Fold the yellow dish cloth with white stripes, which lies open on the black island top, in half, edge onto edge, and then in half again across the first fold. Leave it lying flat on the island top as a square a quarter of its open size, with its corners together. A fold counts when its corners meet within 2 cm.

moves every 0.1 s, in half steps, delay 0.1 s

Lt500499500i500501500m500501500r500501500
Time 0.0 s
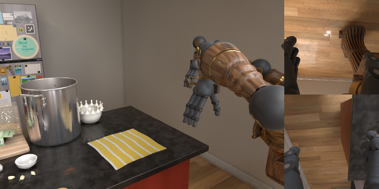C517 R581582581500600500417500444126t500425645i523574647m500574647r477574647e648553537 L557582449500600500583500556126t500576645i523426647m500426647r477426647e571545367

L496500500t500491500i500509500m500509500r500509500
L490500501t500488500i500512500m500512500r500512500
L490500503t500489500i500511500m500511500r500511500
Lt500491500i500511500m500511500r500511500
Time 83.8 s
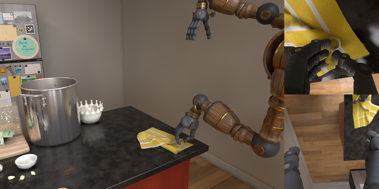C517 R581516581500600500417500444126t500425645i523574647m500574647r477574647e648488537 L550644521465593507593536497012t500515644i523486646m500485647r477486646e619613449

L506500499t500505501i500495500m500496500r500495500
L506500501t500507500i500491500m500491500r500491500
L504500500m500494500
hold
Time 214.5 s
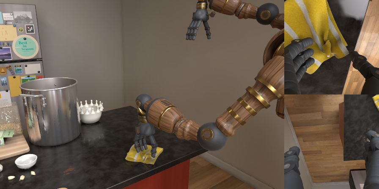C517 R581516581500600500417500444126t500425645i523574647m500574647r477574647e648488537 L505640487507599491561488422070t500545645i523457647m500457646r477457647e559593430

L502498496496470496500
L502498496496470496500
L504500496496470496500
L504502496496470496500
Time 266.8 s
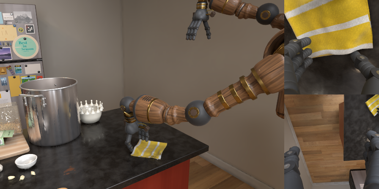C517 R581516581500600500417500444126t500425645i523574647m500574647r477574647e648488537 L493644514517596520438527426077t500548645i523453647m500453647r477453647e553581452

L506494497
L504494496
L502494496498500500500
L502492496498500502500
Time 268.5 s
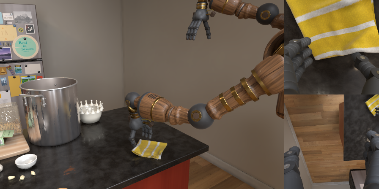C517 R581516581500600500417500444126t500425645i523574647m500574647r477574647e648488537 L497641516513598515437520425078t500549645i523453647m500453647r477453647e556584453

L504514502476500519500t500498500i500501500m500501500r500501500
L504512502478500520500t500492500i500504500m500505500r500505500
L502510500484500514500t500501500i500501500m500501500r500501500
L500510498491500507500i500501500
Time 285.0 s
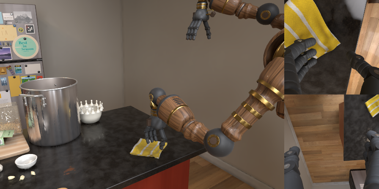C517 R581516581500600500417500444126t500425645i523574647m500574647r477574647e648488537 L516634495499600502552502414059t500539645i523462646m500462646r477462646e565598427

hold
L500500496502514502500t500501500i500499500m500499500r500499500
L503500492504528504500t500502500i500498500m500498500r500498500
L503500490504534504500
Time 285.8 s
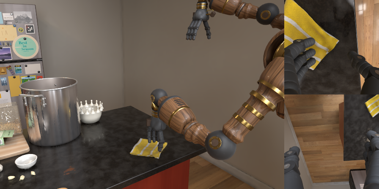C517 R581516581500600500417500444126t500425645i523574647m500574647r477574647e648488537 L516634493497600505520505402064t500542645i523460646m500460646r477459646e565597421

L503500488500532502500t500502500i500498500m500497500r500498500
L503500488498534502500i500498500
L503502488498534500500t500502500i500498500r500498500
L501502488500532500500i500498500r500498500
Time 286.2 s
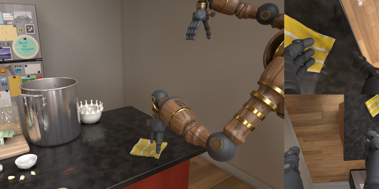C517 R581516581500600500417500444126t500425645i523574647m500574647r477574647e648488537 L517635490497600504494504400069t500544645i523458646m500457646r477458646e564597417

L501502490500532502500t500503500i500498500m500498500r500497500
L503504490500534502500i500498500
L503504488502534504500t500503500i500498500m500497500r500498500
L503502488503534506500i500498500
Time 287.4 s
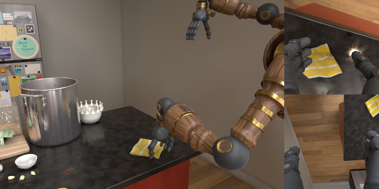C517 R581516581500600500417500444126t500425645i523574647m500574647r477574647e648488537 L518638483489597521426506433081t500550645i523452646m500451646r477452646e562587393

L501502492510520503500
L501502494508516503500t500501500i500499500
L501502494508516503500t500502500i500499500m500498500r500499500
L501504494510516503500
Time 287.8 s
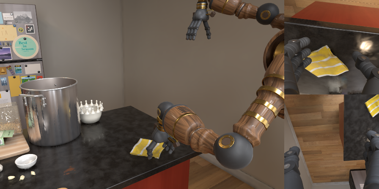C517 R581516581500600500417500444126t500425645i523574647m500574647r477574647e648488537 L518639482491595529416508446082t500551645i523451646m500451646r477451646e560582387

L501502494509516505500i500498500r500498500
L503502494509516505500
L502502496509516505500t500501500
L500502496511516505500
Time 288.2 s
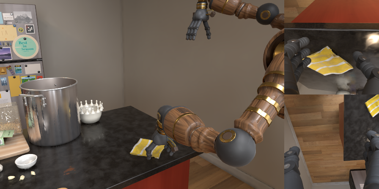C517 R581516581500600500417500444126t500425645i523574647m500574647r477574647e648488537 L518639481491592537410509458085t500552645i523449647m500449646r477449646e559576381

L501502494511516507500t500501500i500499500m500499500r500499500
L501504494511516509500t500501500
L501504494513516510500t500502500i500499500m500498500r500499500
L501502494517516510500r500499500
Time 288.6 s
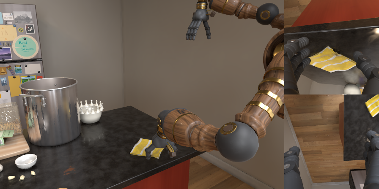C517 R581516581500600500417500444126t500425645i523574647m500574647r477574647e648488537 L518640480491588546405506470086t500553645i523448647m500449646r477449646e557568376

L501502494521514511500i500499500r500499500
L503504494523514511500r500499500
L503504494521514511500i500499500
L500502496513508508500
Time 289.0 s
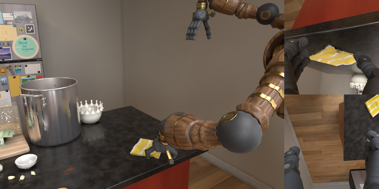C517 R581516581500600500417500444126t500425645i523574647m500574647r477574647e648488537 L519641479490579560402502482089t500554645i523448647m500448646r477448646e556560372

hold
hold
hold
L505496513493502491500
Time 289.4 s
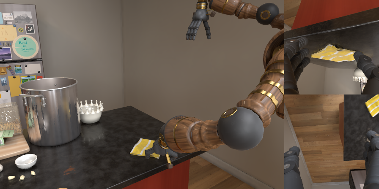C517 R581516581500600500417500444126t500425645i523574647m500574647r477574647e648488537 L519641479490577563401500484089t500554645i523447647m500448646r477448647e556559371

L511490525486506482500
L514488532484506480500
L514490532482506480500
L512490532482506480500
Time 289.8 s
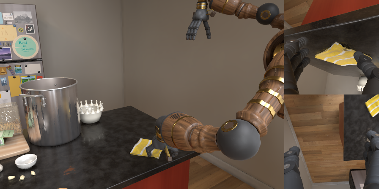C517 R581516581500600500417500444126t500425645i523574647m500574647r477574647e648488537 L521639485504584554402513487089t500554645i523447647m500448646r477448647e558573379

L514492534484506482500
L516504536491504489500
L516516538
L511522523
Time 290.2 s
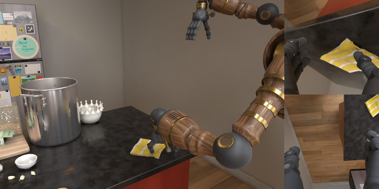C517 R580516581500600500417500444126t500425645i523574647m500574647r477574647e648488537 L525640493513587548403521489089t500554645i523447647m500448646r477448646e562587392

L505524507
L500518498
L500512498
L500510500
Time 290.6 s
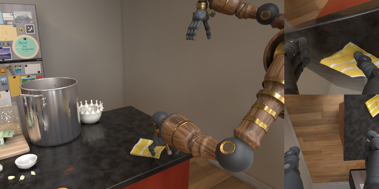C517 R581516581500600500417500444126t500425645i523574647m500574647r477574647e648488537 L525644494513587548403520489089t500554645i523447647m500448646r477448646e565590394

L500508500
hold
Lt500501500
hold
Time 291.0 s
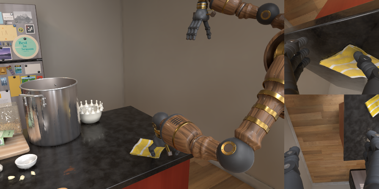C517 R581516581500600500417500444126t500425645i523574647m500574647r477574647e648488537 L525645494512587548402519489089t500554645i523447647m500448646r477448646e565590394

hold
L502492500
L504482502
L509484507
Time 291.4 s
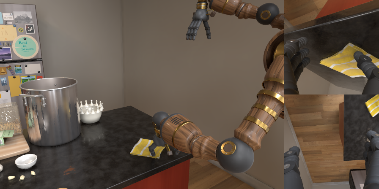C517 R581516581500600500417500444126t500425645i523574647m500574647r477574647e648488537 L526643494512587548403520489089t500555645i523447647m500448646r477448646e564590394

L515494508
L513506506
L506510501
L502512500
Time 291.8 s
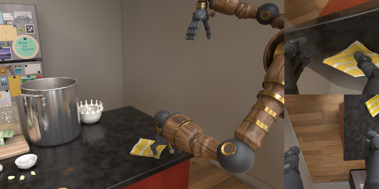C517 R581516581500600500417500444126t500425645i523574647m500574647r477574647e648488537 L528644495513587548403520489089t500555645i523447647m500448646r477448646e566591394

L500514500
L500508500
L502504498
L500492498
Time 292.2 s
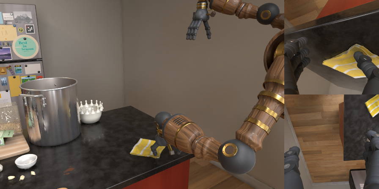C517 R581516581500600500417500444126t500425645i523574647m500574647r477574647e648488537 L528645496512587548402519489089t500555645i523447647m500448646r477448646e566592395

L495478495
L486466478
L483462460500500500500
L481480455507498509500
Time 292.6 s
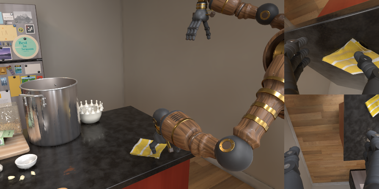C517 R580516581500600500417500444126t500425645i523574647m500574647r477574647e648488537 L525639491512587548403520489090t500555645i523447647m500448646r477448646e561583388

L482500462514496516500
L482510466516494518500
L482510468518494520500
L482510468518494520500
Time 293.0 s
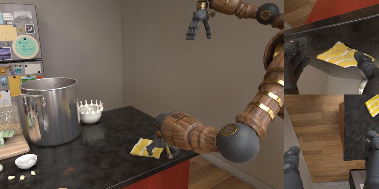C517 R581516581500600500417500444126t500425645i523574647m500574647r477574647e648488537 L521640483499582558401508486090t500555645i523447647m500448646r477448646e557568375

L485510470516494518500
L492504481509496511500
L497500494
hold
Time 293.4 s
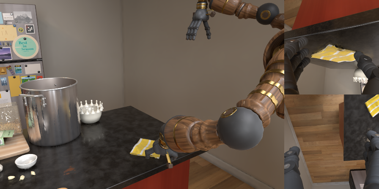C517 R581516581500600500417500444126t500425645i523574647m500574647r477574647e648488537 L519641479490577563401500484090t500555645i523447647m500448646r477448646e556559372

L500500500500500500500
hold
L500498498t500503500i500496500m500496500r500496500
L501490494t500504500i500495500m500495500r500495500
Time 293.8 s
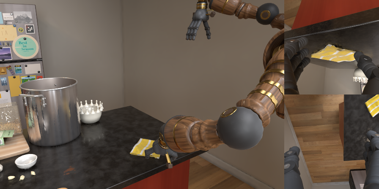C517 R581516581500600500417500444126t500425645i523574647m500574647r477574647e648488537 L518641479490577563401500484091t500555645i523447647m500447646r477447647e555558371

L499480490i500496500
L496476485500498502500
L499478490500500502500t500501500i500501500m500500501r500500501
L506486501500502498500t500505500i500495500m500495500r500495500
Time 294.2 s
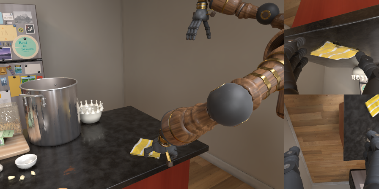C517 R581516581500600500417500444126t500425645i523574647m500574647r477574647e648488537 L518636476489577563401499483098t500558645i523443647m500443646r477443647e545538376

Lm500496500
Li500496500
Lr500499500
hold
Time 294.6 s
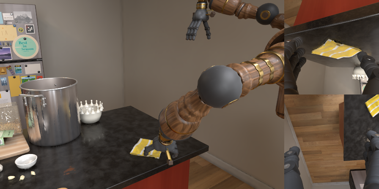C517 R581516581500600500417500444126t500425645i523574647m500574647r477574647e648488537 L518636477490577563401501484105t500563645i523439647m500439646r477439647e544536378

hold
hold
Le486476516
Le479464526
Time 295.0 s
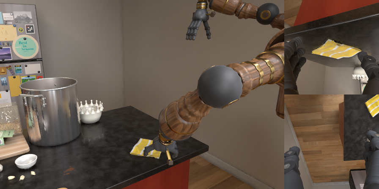C517 R581516581500600500417500444126t500425645i523574647m500574647r477574647e648488537 L518636477490577563401501484106t500563645i523439647m500439646r477439647e543534379

Le483470524
Le488478519
Le490480519
Le488478521
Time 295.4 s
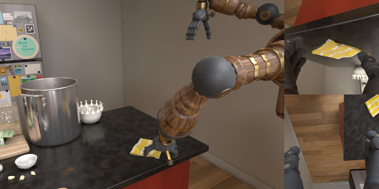C517 R581516581500600500417500444126t500425645i523574647m500574647r477574647e648488537 L518636477490577563401501484106t500563645i523439647m500439646r477439647e541531381

Le487476523
Le485474522
Lt500504500i500496500m500496500r500496500e485474524
L494496501504500502500t500512500i500488500m500490501r500488500e483472526
L488494503506500503500t500510501r500490500e482470530
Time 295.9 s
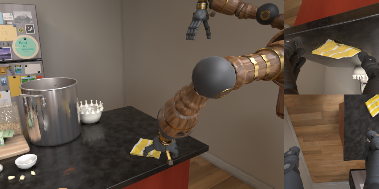C517 R581516581500600500417500444126t500425645i523574647m500574647r477574647e648488537 L518636477490576564401500484115t500567645i523434647m500434647r477433647e540529383

L490496503506500501500i500493500m500493501r500493500e490486515
L490494503506500501500t500503500i500498500m500496500e498498504
L488492503506500501500i500499500e502504496
L486492500506500501500m500499499e505508491
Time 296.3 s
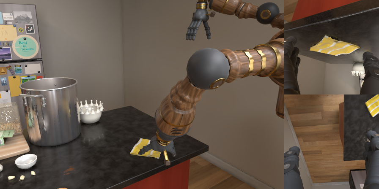C517 R581516581500600500417500444126t500425645i523574647m500574647r477574647e648487537 L515634478489573567401500484126t500575645i523426647m500426647r477426647e539527385

L486492500506500501500e508512487
L476486501510502501500t500501500e513522477
L464480502516502500500e522540464
L453474503520502500500e534560452
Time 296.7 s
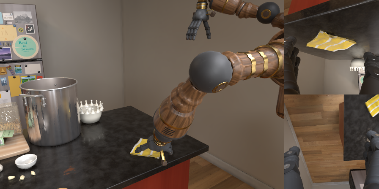C517 R581516581500600500417500444126t500425645i523574647m500574647r477574647e648487537 L511632479487568572401499483126t500576645i523426647m500426646r477426647e540529382

L445472502522502501500e540576448
L440470499524502503500e542580453
L440472497524500503500e538576464
L462482496516500502500e524550481
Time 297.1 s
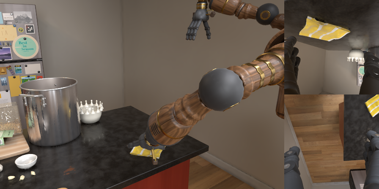C517 R581516581500600500417500444126t500425645i523574647m500574647r477574647e648488537 L500626479487556582401501484126t500576645i523426647m500426646r477426647e546541375

hold
hold
hold
hold
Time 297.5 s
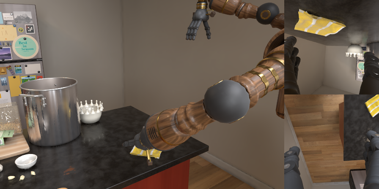C517 R581516581500600500417500444126t500425645i523574647m500574647r477574647e648488537 L499625479487554583401501484126t500576645i523426647m500426646r477426647e547543374

hold
hold
hold
L500500500
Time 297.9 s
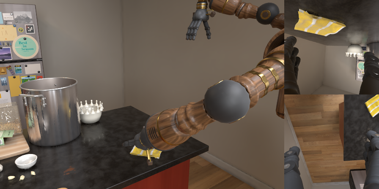C517 R580516581500600500417500444126t500425645i523574647m500574647r477574647e648488537 L499625479487554583401501484126t500576645i523426647m500426646r477426647e547543374

hold
L500498500
hold
hold
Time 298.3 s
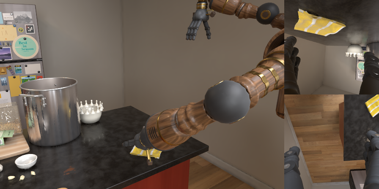C517 R581516581500600500417500444126t500425645i523574647m500574647r477574647e648488537 L499625479487554583401501484126t500576645i523426647m500426646r477426647e547544374

hold
hold
hold
hold
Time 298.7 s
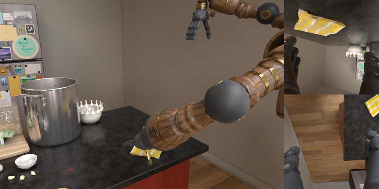C517 R581516581500600500417500444126t500425645i523574647m500574647r477574647e648488537 L499625479487554583401501484126t500576645i523426647m500426646r477426647e547544374

done
